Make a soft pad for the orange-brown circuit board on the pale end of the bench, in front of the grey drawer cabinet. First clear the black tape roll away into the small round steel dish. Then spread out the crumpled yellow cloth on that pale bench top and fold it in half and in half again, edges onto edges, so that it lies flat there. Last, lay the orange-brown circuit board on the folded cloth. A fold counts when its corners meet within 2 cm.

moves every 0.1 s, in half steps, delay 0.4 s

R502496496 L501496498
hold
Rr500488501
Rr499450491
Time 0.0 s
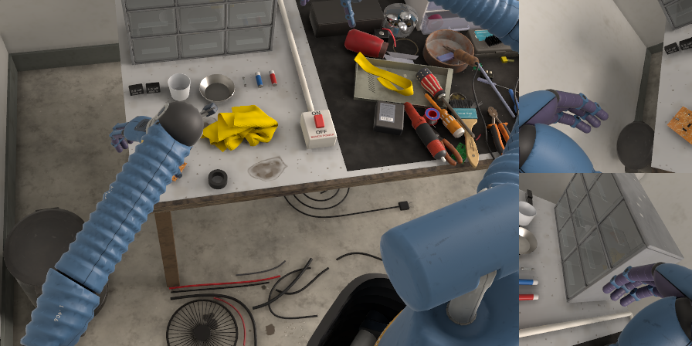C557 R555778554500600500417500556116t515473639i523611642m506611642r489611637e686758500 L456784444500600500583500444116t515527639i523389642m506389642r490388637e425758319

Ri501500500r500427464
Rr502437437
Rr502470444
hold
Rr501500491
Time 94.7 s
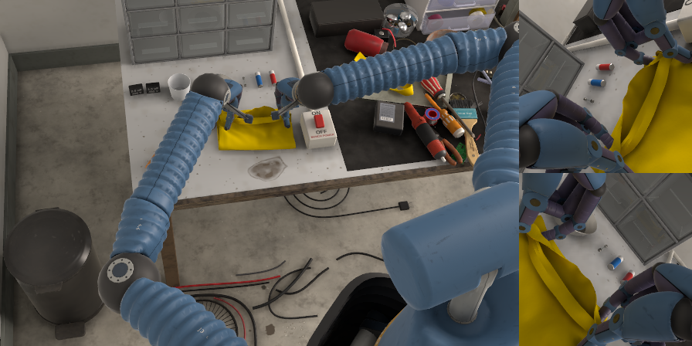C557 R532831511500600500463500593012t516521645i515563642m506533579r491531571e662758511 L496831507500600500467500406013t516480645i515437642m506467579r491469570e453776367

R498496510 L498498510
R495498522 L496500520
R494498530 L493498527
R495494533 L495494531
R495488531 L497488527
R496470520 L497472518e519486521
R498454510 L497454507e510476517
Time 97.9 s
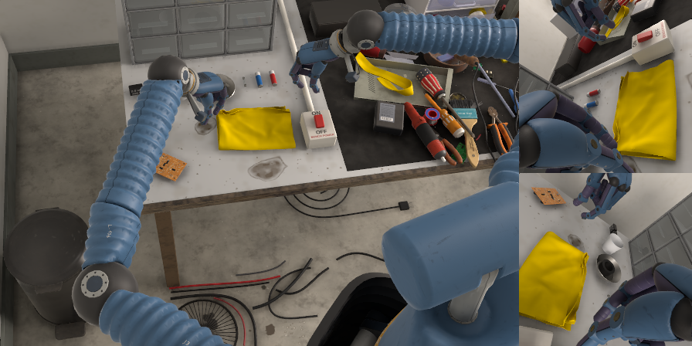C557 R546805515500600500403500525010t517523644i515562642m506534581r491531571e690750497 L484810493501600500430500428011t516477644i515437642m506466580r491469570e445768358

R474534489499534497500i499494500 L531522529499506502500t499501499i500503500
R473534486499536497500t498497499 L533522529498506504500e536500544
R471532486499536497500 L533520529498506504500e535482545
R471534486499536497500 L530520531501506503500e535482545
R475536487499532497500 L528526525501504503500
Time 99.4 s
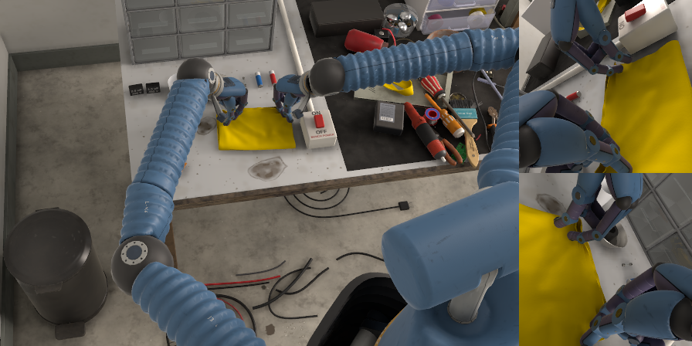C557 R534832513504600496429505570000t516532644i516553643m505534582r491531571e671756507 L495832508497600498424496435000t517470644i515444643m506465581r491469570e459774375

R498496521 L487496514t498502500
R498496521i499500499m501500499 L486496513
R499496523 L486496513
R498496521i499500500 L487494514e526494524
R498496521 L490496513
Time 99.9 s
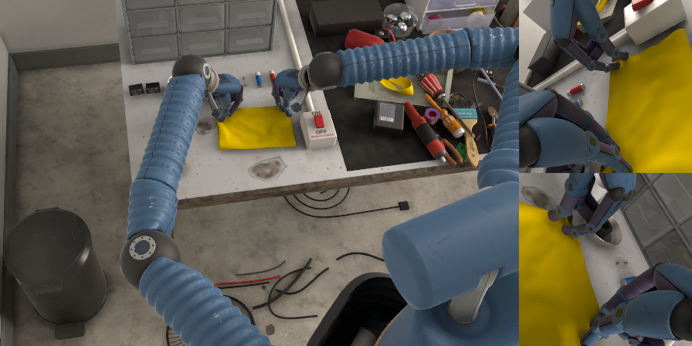C557 R533832519504600496428505570000t516532644i516552643m505535581r491531571e670756508 L492832512497600498424496435002t516472644i515444643m507465581r491469570e463774378

R499494517 L489494510
R499494513 L493494506
R498482504 L496482500
R500464500 L499464493
R502444496500498500500 L497446486
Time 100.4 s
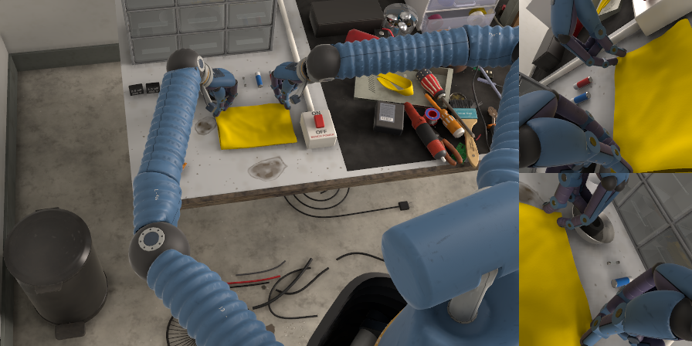C557 R533832525504600496429505570000t516532644i515552642m506534581r491531571e670756508 L489832516497600498424496435002t516472644i515444643m507465581r491469570e467773382

R505432493500494500500 L498438480
R512434488502486501500 L490440467e476474481
R524444480501476503500 L482452455503498499500e462482466
R531452474501466503500 L478464445e455492457
R534454471501462503500 L478468440502498496500e457498453
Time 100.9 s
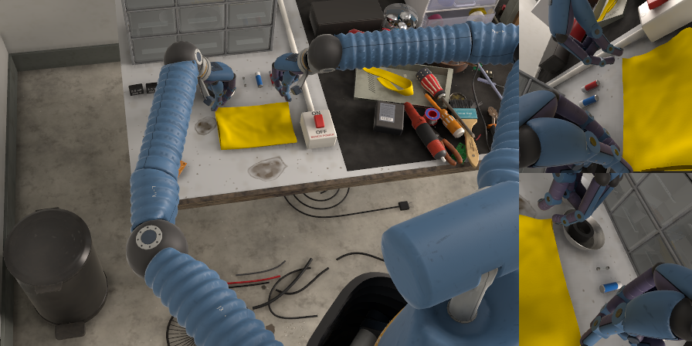C557 R533823525504600496427505568000t516532644i515552642m506534581r491531571e672754507 L488823514497600498424496435002t516472644i515444643m507465581r491469570e464769380

R536458472503460503500 L476470440502498496500t499501499e459500454
R536456472502460505500 L475470441502496496500m500500501e461498453
R533462475500464504500 L480474446
R526468481499472502500 L484478456
R516480487500484500500 L488486471
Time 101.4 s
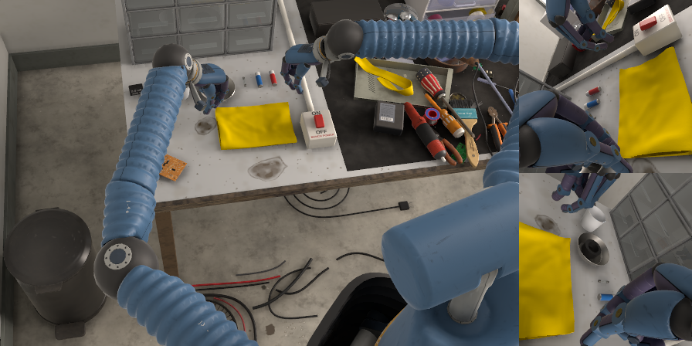C557 R540811519502600499411502545000t516532644i515552642m506534581r491531571e683751501 L482814501498600500426499433002t516472644i515444643m507465581r491469570e450765366

R506490492500492500500 Lm499500501
Ri501500500
R501496498
hold
Lt499509499i504493499m499504503r499503503
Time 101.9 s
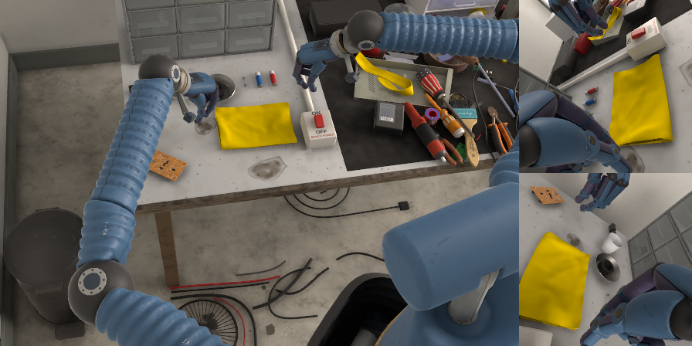C557 R546805515500600501403500525000t516532644i515552642m506534581r491531571e691750497 L478810492499600500426499432000t517470644i515444643m506465581r491469570e444764357

Ri499500500 Lt500522499m498497510r499499509
Li504486503m499497510r498499509
Lt500521498i502484503m500496510r498498509
Lt498521498i501484503m501495509r499497509
Lt498518497i501483501m501495509r499497509
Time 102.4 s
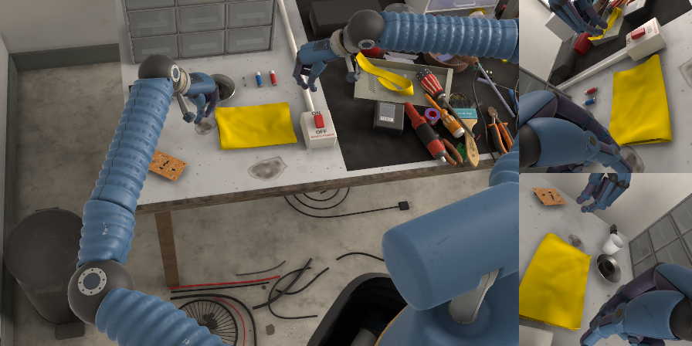C557 R546805515500600500403500524000t516532644i516552642m506534581r491531571e691750497 L479810492499600500426499432014t517481644i519438642m504466588r490470576e444764357

Li501483501m500494509r500496509
Li501483500m500494509r500495509
Lt500501500i501483499m500493509r501495509
Li501483497m500492509r500494509
Li501484497m500491508r500493509
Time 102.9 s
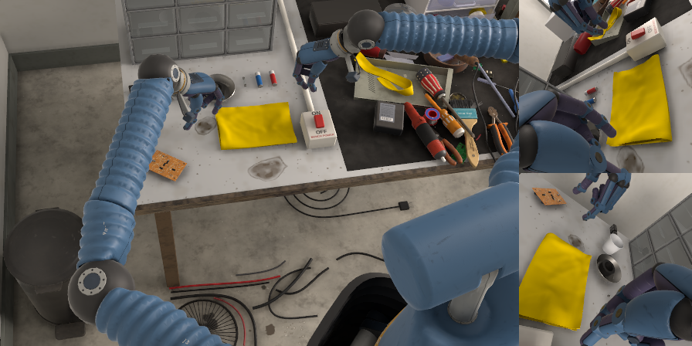C557 R546805515500600500403500524000t516532644i515552642m506534581r491531571e691750497 L479810492499600500426499432055t515506642i521414646m505458601r489466589e444764357

Li501486496m500491508r500493509
Li501487495m500490508r501492508
Li501491496m500490507r500491508
R494504499500498500500 L498496495501504498500t501496502m500489507r500491508
R485516504499492497500 L491498490501512498500t500496503m500488506r499490507
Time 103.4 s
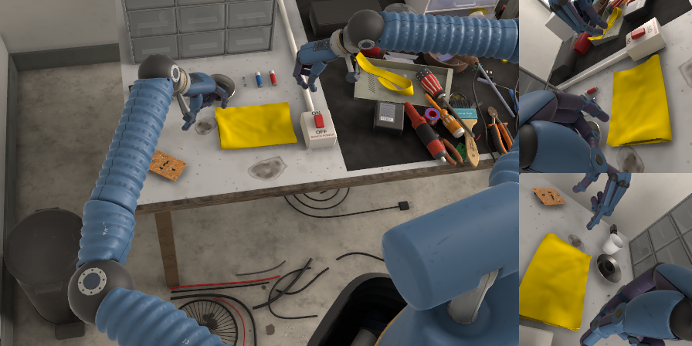C557 R546805515500600500403500524000t516532644i515552642m506534581r491531571e691750497 L479810492499600500426499432074t515506644i523387643m505446615r489456604e444764357

R470532509499482497500 L480500485500522500500t500496503i500499500m500488506r499490507
R456546516500476496500 L472502479500530500500t500495500m500487505r500489506
R450556520500472496500 L469502476500536500500t500500498m501487504r500488506
R451560518500470496500 L467504475500540500500t500501498m501486503r500488505e513508516
R461556516502476496500 L469502476500540500500t500503497m500486503r499487504e515502522
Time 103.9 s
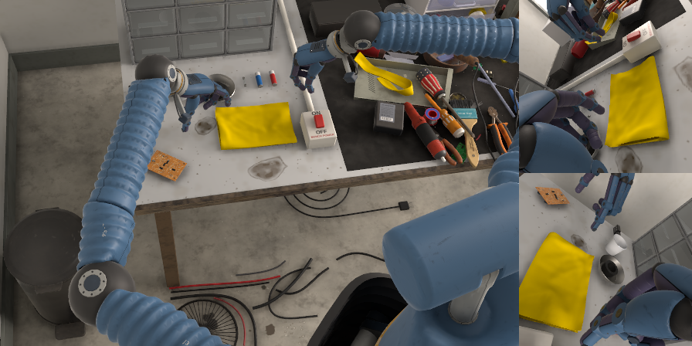C557 R543809516501600500402501518000t516532644i515552642m506534581r491531571e687751500 L477810491500600500421500439085t515503646i524378639m505428627r489441616e444766357

R475552509501486498500 L469502476500538500500t500504497m500488502r499487504e515502520
R487542505500494500500 L471500477500536500500m500491502r499487503
R497534503 L471502477500536500500m500493502r500486502
R499524502 L473502477498536499500m500495503r500486501
R499514502 L473502477497536501500m500495503r500486500
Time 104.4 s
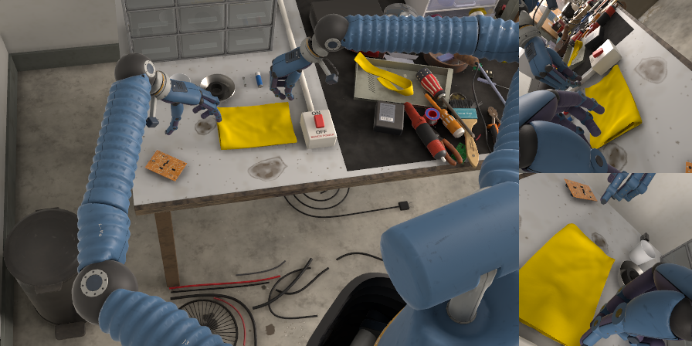C557 R532826521505600500400505496000t516532644i515552642m506534581r491531571e672755507 L467812485500600501404501472099t515505642i524378639m505405633r488419625e445767359

R498508504e487498505 L474500480499536502500t500496502m500496502r499488501
R500508504 L472500479499534502500t500496504m500495502r499491501
R499504506 L475502478499534502500m500495502r499494501e519488526
R501506503 L478502480501534503500t501496501m500495502r500494501
R500502500 L481500483500530504500t501496500m500495502r500495502
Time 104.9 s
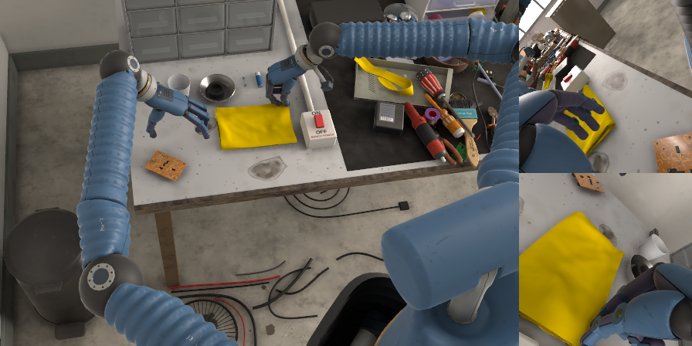C557 R531832523505600500400505496000t516532644i515552642m506534581r491531571e670756508 L460814480501600501400501505103t515505645i524378639m506396637r487398627e448767363

L484500487499528506500t501496500m500495502r500495502
R500496500 L486498487501526507500t500496501m500495502r500495501
R500492500i499501500 L488498486502524505500t500496501m500495501r500495501
R501478498t498498500 L490498487502518505500t500496501m500494501r500495501
R501458498 L496498494500510504500m500494501r500495501
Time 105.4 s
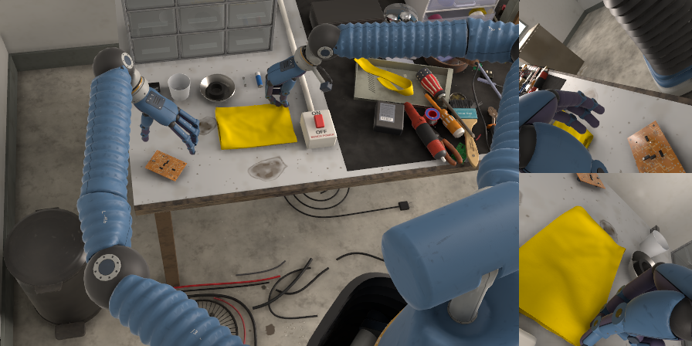C557 R531833524505600500400505496000t516532644i515552642m506534581r491531571e670755508 L454815476498600501406498533100t516497646i524378639m506388640r487389630e450765366

R507438499500502500500t499499500 L498496495501504503500t500500499m500494501r500495500
R520428500502510501500 Lt500502499m500495500r500494500
R538422499501520503500 L500496496500500500500t500500499m500497500r499495500
R556416496500530504500 Lt501496501r499495500
R569414497500536504500 Lr499495500
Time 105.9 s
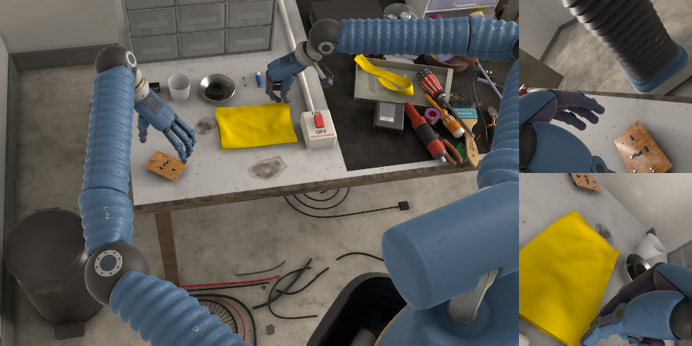C557 R531826524505600500400505496000t516531644i515552642m506534581r491531571e671754507 L452815475495600503410494543100t516493647i524378639m506379642r487381631e450763366

R573414497500538504500 Lt501496501r500495500
R564424497501534503500i501500500 Lt500499500r500495500
R551440498501528503500 Lt499503499r500495499
R531462498499518502500 Lr500495499
R514480497500508500500 Lt499500500r500494499
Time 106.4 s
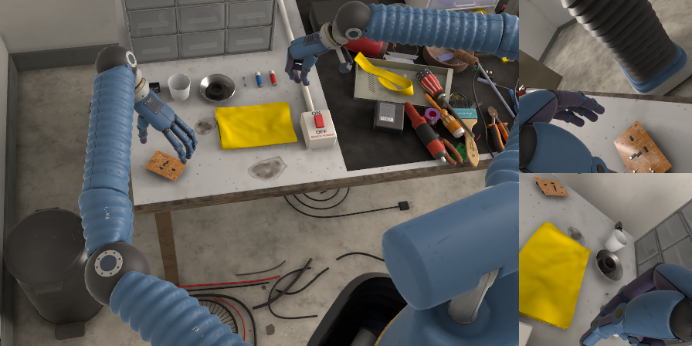C557 R547804524501600500403501526000t516531644i515552642m506534581r491531571e688750498 L452815474495600503410494543098t517490648i524378639m506376642r486372631e450763366

Lt501496501r500495499
Lr500495499
Lt501500500r499494498
Ri499500500 Lt499507499r499495498
Lt499508498r499494498
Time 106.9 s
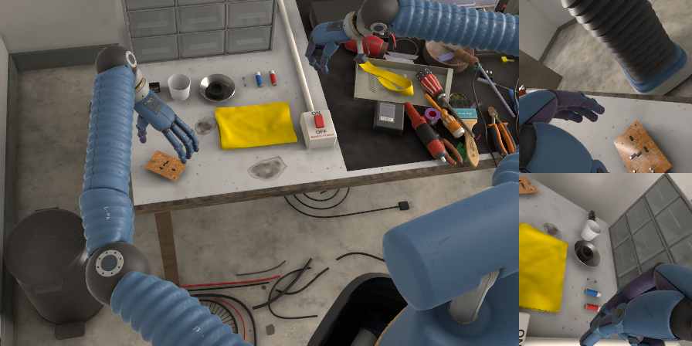C557 R553798524500600500407500537000t516531644i516552642m506534581r491531571e696749494 L452815475495600503410494543099t516491647i524378639m506376642r486364630e450763366

Lt499505499r500495497
Lt500499500r500496498
L498496495t500496501
Lt500497501
R499494497 Lt500501500
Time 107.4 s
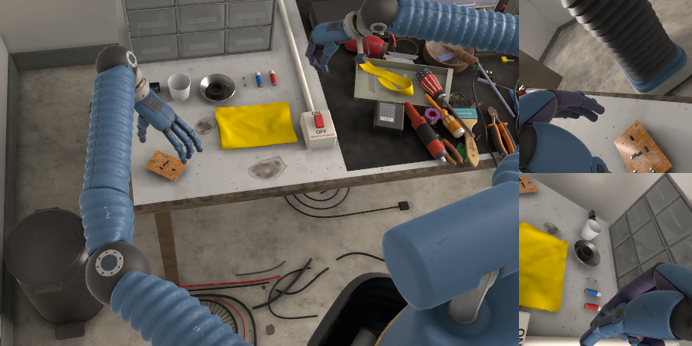C557 R553798524500600500407500537000t516531644i515552642m506534581r491531571e696749494 L452815475495600503410494543104t516496646i524378639m506376642r485354626e450763366

Rm499500499 Lt500503499
L503500497t500504499
L503516497t500501500e509506510
Ri500501500 L504534495500502500500t500498501
Ri501501500m499500500 L504550495
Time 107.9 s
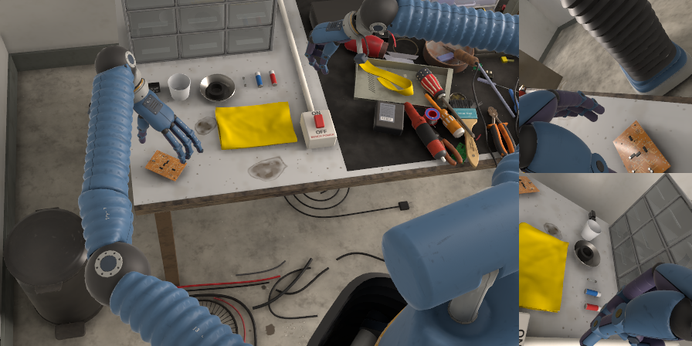C557 R553797524500600500407500536000t516531644i515552642m506534581r491531571e695749494 L452815474495600503410494543103t516494647i524378639m506376642r485353625e450763366

L504556495t500501500
L502550496t499505498
Rm499500499 L502538496
L502526496t500501499e512512512
Ri501500500 L502518496t501494501
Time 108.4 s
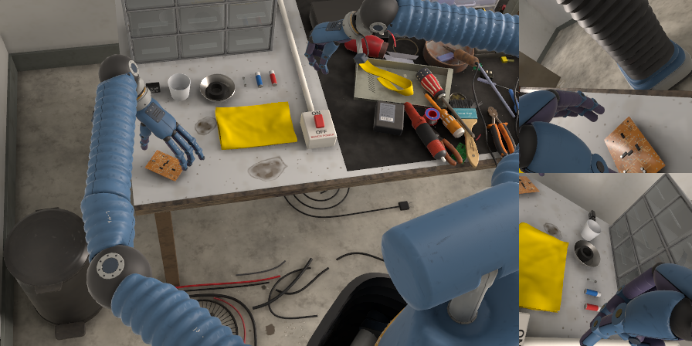C557 R553797524500600500407500536000t516531644i516552642m505535581r491531571e695750494 L453825474495600503410494544103t516494647i524378639m506376642r485353625e450768366

L501508498
Rm499499500
L501496498499500502500t500499500
L500496496t500501500
hold
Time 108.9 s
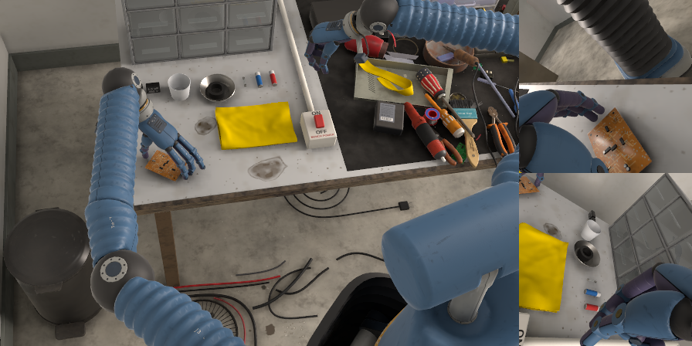C557 R553797524500600500407500536000t516531644i518552642m504535581r491531571e695749494 L453833474495600503410494544101t517493647i524378639m506376642r485353625e451772366

Lt500495501i499512504m500511501
Ri500501500m499500499 Lt500495500m501514502
Lt500497500m501514502
Ri501501500 Lt500501500i500504500m501514501
L501498498t501492501m500513500
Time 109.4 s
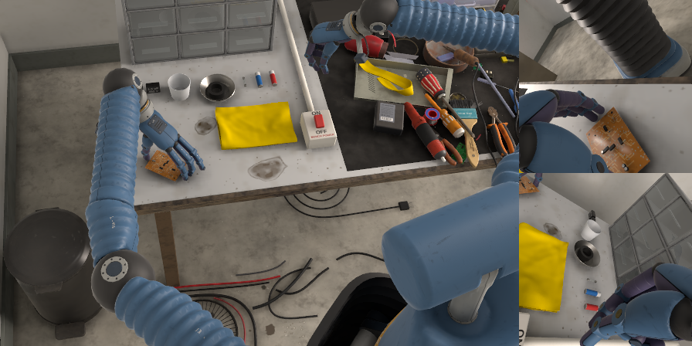C557 R553797524500600500407500536000t516531644i518552642m503534581r491531571e695750494 L453833474494600502410494544094t517491647i523384641m506381642r485353625e451772366

Lt501494500i501503499
Lt500495500i500501500m499504498
Lt499495500m498498498
Li500501501m498492498
Li500501502m498486498
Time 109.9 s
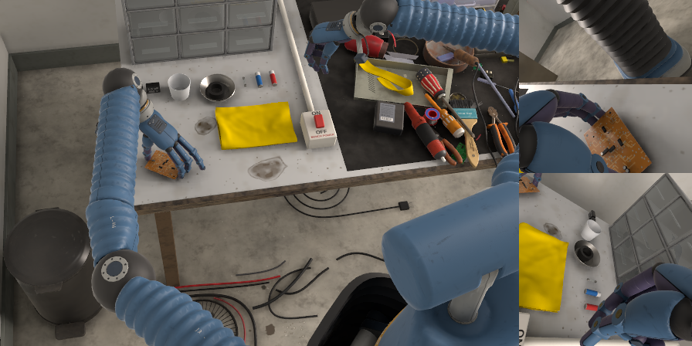C557 R553797524500600500407500536000t516531644i519552642m503534581r491531571e695750494 L453833474495600502410494544079t517487648i523390642m507396643r485353625e451772366

Lm499488499
Lt501497500i500504502m501498501
Lt502497500i500507501m502505502
hold
hold
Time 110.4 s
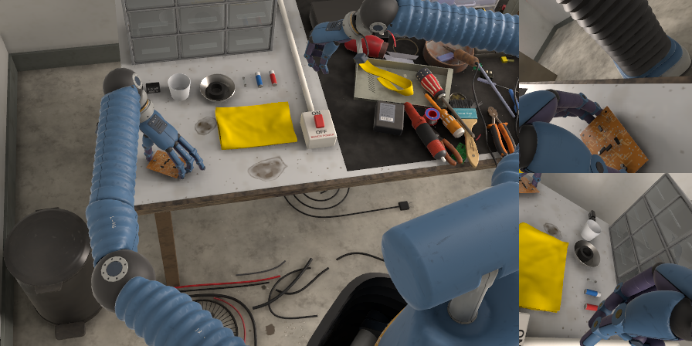C557 R553797524500600500407500536000t516531644i519552642m503534581r491531571e695750494 L453833474494600502410494544085t516486648i523388643m504384640r485353625e451772366

L501496498
hold
hold
Lt500496500i500499499m500503500
Lt499496500i499498499
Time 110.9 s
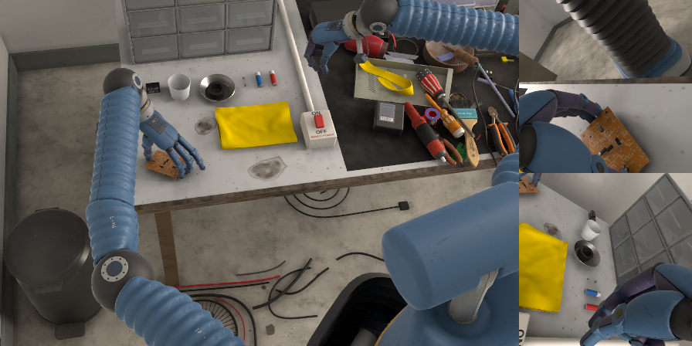C557 R553797524500600500407500536000t516531644i519552642m503534581r491531571e695750494 L453833474494600502410494544082t517487648i523391643m506389642r485353625e451772366

Li499498499
Li499501500
Lt499496501i499503501
L501496498t500496500i500506501
hold
hold
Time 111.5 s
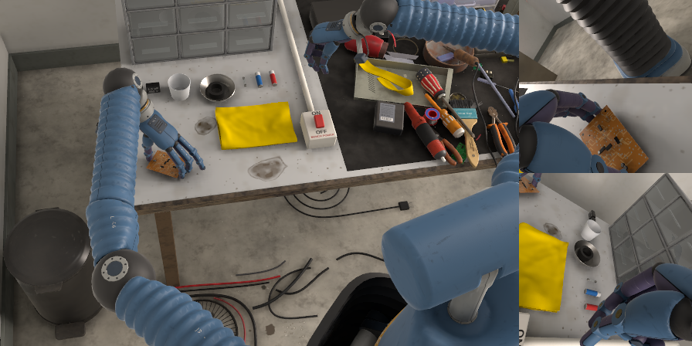C557 R553797524500600500407500536000t516531644i519552642m503534581r491531571e695750494 L453833474494600502410494544080t516485648i523388641m506392642r485353625e451772366

hold
hold
L503488497e508492512
L505478498e506480511
L508464501500498500500e505468513
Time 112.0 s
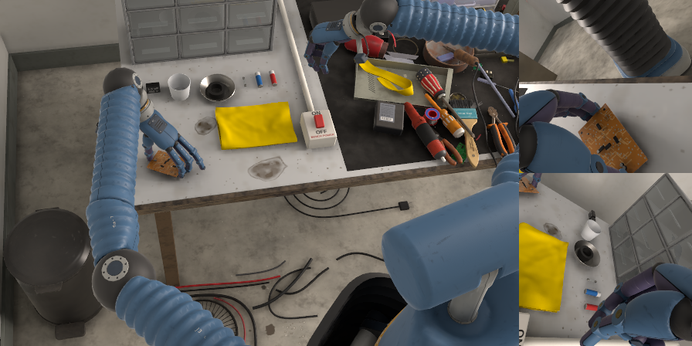C557 R553797524500600500407500536000t516531644i519552642m503534581r491531571e695750494 L453833474494600502410494544078t516484648i523391642m506392642r485353625e452772366

L517458507500496500500e509470515
L534458517501490498500e514482519
L550462526501484498500e519490521
L568472534500476500500e524500526
L580482541502470501500e526508531
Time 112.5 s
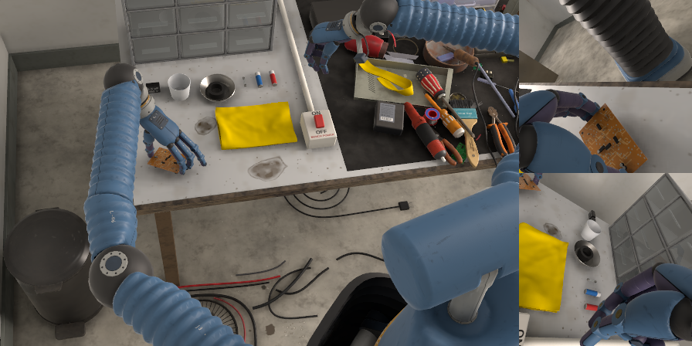C557 R553797524500600500407500536000t516531644i519552642m503534581r491531571e695750494 L456827475494600502409494542078t516484648i523391642m506392642r485353625e451766367

L588488544503468499500e528510532
L589490547501468498500e533510534
L591490548501468498500e534506537
L591492546501468498500e535506535
L588490544502468501500e535504535
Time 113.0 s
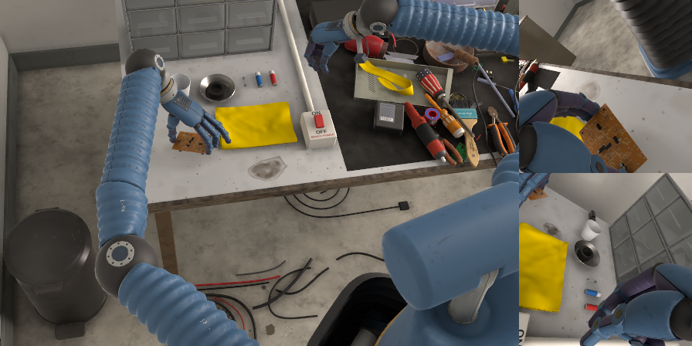C557 R553797524500600500407500536000t516531644i519552642m503534581r491531571e695749494 L472822485494600501403494522078t516484648i523391642m506392642r485353625e454765371

Ri499500500 L585492545502470501500e539504536
L578500540503474499500e537508536
L568508534503478499500e535514530
L552518527503486499500e534516528
L538526518503492499500
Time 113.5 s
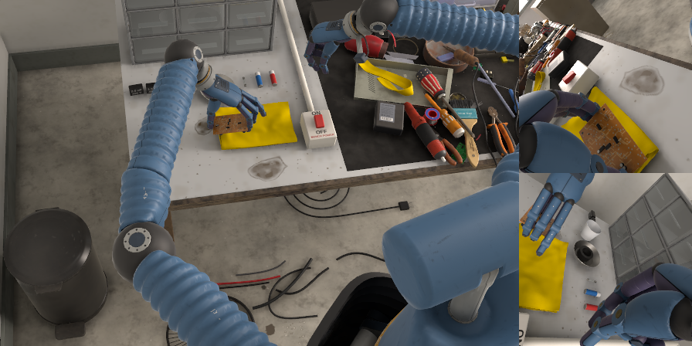C557 R553797524500600500407500536000t516531644i519552642m503534581r491531571e695749494 L496821497494600499400494493078t516484648i523391642m506392642r485353625e462765378

R500496496 L524528510
L515524504
Ri500500501 L506520501
Rm499500500 L503516499
Ri501500500 L499510497
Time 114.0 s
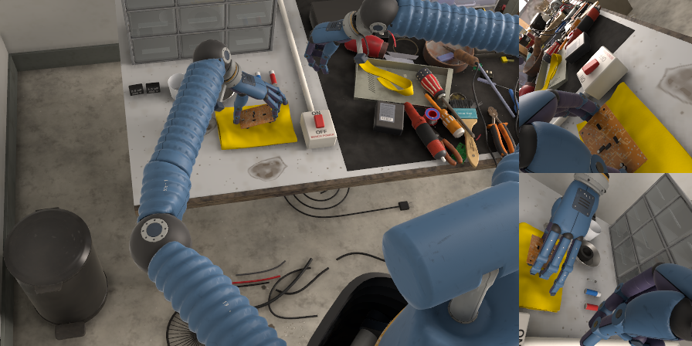C557 R553797524500600500407500537000t516531644i518552642m503534581r491531571e695750494 L509827505494600499402494481078t516484648i523391642m506392642r485353625e467768383

L499504497
hold
L502496496
L502496496
hold
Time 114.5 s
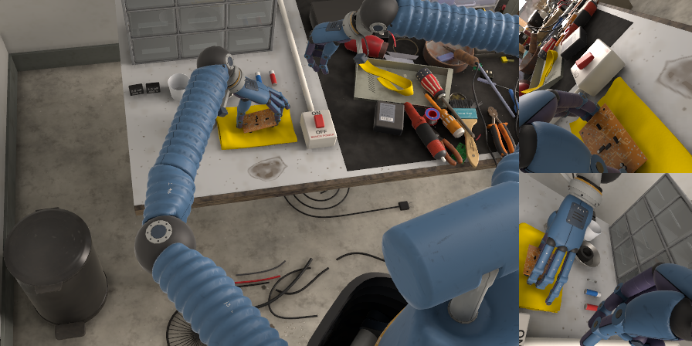C557 R553797524500600500407500536000t516531644i519552642m502534581r491531571e695750494 L509831505495600500402495481078t516484648i523391642m506392642r485353625e469771384

hold
hold
L501498498
L501500498
hold
L500500496
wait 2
L501496498
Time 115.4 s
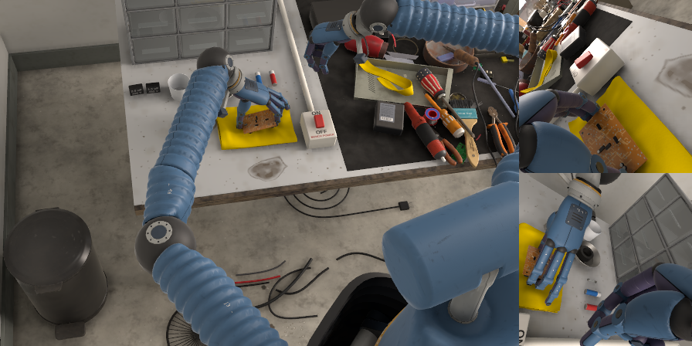C557 R553797524500600500407500536000t516531644i519552642m502534581r491531571e695750494 L509832505495600499402495481078t516484648i523391642m506392642r485353625e469771384

hold
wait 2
Lt504497500i501485495m500490499
Lt506496500i501484495
Lt506496500i501484494m500491500
Lt501498501i500493498m500494500
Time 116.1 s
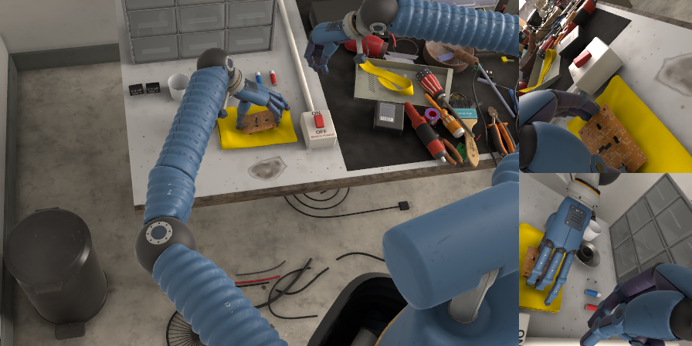C557 R553797524500600500407500536000t516531644i519552642m502534581r491531571e695750494 L509832505495600500402495481078t516484648i523391642m506392642r485353625e469772383

Rm499500500 Lt497503500i500501501m500495501
Lt496509499i500505502m500495500
Lt496519497i500505502
Lt497514498
Ri501500500 Lt499505500
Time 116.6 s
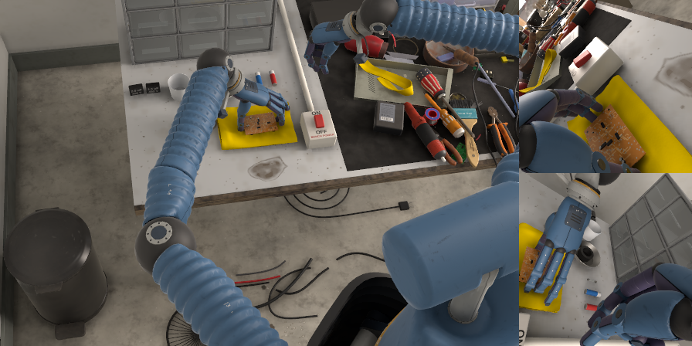C557 R553797524500600500407500536000t516531644i519552642m502534581r491531571e695750494 L509832505495600500402495481090t521481648i524373636m506379642r485353625e469772383

Lt500496501
Lt500497500
Lt499501499
Lt500502500
Lt500499500
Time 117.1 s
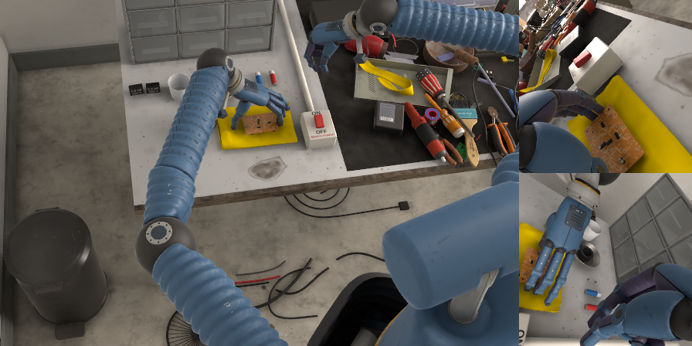C557 R553797524500600500407500536000t515531644i520552642m501535581r491531571e695750494 L509832505495600500402495481105t516497647i524378638m506376642r485353625e469772383

Ri499500500 L501492498
L501484498t500499500
L502470496t500499500
L502456496e507478509
L493444495500498500500t500499500e501468507
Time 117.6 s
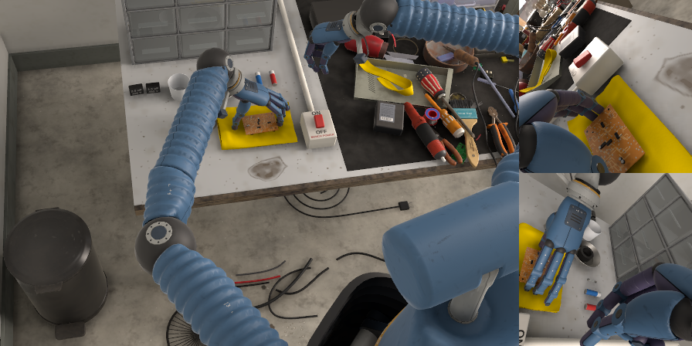C557 R553797524500600500407500536000t515531644i520552642m501535581r491531571e695750494 L509832505495600500402495481102t517494647i524378638m506376642r485353625e469772383

L485434489500494500500
L469436480500488500500
Rm499500499 L451436472501482498500
L435442463502476496500e452478455
L422446458502470496500e444476443
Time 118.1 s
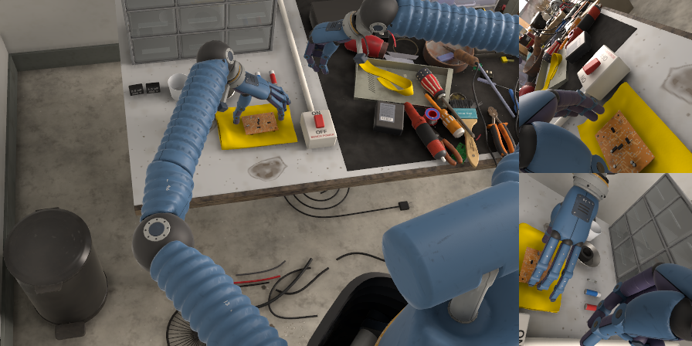C557 R553797524500600500407500536000t515531644i520552642m501535581r491531571e695750494 L508821504494600499402494480101t517493647i524378638m506376642r485353625e466765382

Ri501500500m499500500 L414448452500466496500e444478439
L412452451500466496500e446480438
L419452456502470496500
L430458461502472496500
R501496498r499500500 L444466467501478498500
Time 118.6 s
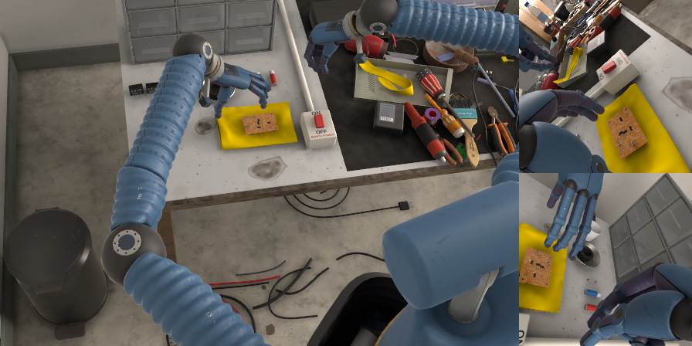C557 R553797524500600500407500537000t515531644i520552642m501535581r491531571e695749494 L490807495497600499409497458101t517493647i524378638m506376642r485353625e451758368

L460474476501486498500
L478482486501492498500
L492490494500496500500
R501496498
Rm500500499
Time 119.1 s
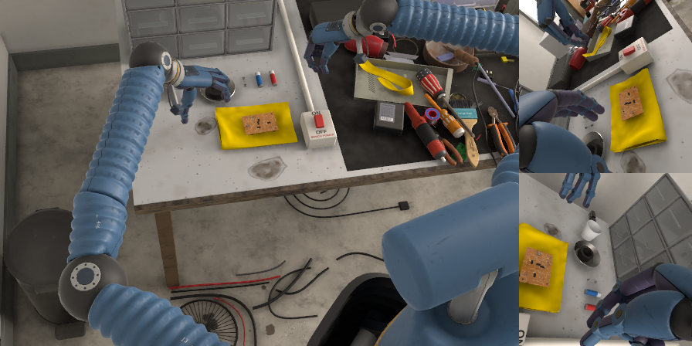C557 R553797524500600500407500536000t515531644i521552642m501535581r490531571e695750494 L474799487499600500421499439101t517493647i524378638m506376642r485353625e440754353

L502496496
Rt499497500i499503500
Rt499493500i499507500
Rt500490500i499510500
Rt500488500i501511500
Rt500487500i501511500
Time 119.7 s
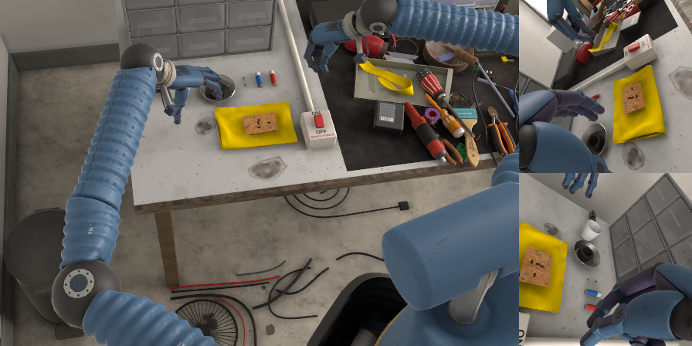C557 R553797524500600500407500536000t515530644i521552642m501535581r490532571e695750494 L472797486500600500422499437101t517493647i524378638m506376642r485353625e440754352

Rt500487499i501511500
Rt500488499i499511500
Rt500489499i498510500
Ri497506500
Ri497503500
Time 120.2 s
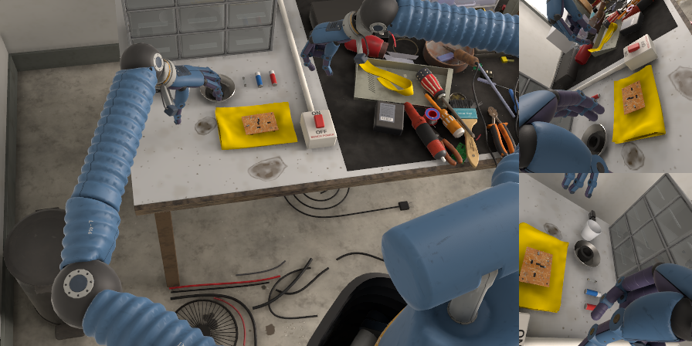C557 R553797524500600500407500536022t515514644i521569642m501535580r490531571e695750494 L472797486500600500422499437101t517493647i524378638m506376642r485353625e440754353

Rt500499500i497501500
hold
hold
Ri499500500
hold
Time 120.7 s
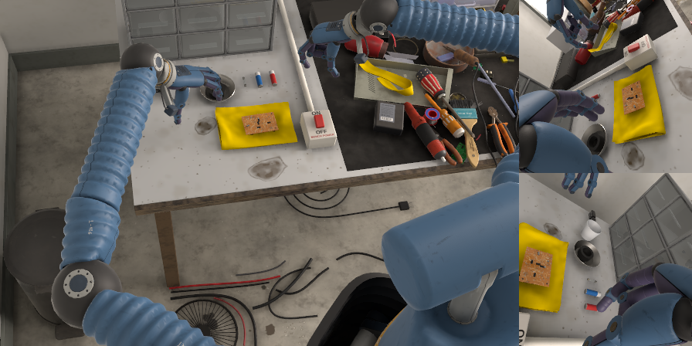C557 R553797524500600500407500536038t515504643i518579642m501535580r490531571e695750494 L472797486500600500422499437101t517493647i524378638m506376642r485353625e440754353

hold
hold
hold
hold
hold
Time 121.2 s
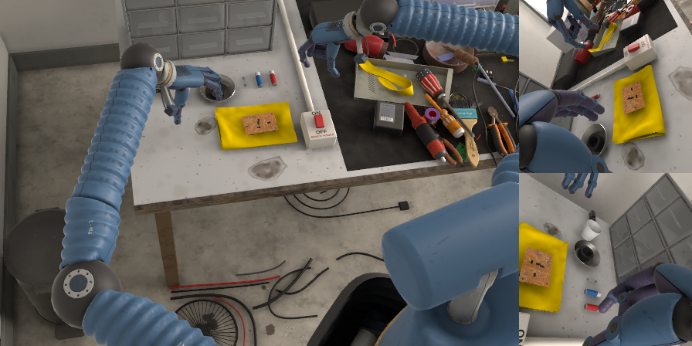C557 R553797524500600500407500536038t515504643i516579642m501535580r490531571e695750494 L472797486500600500422499437101t517493647i524378638m506376642r485353625e440754353

hold
hold
Ri499500500
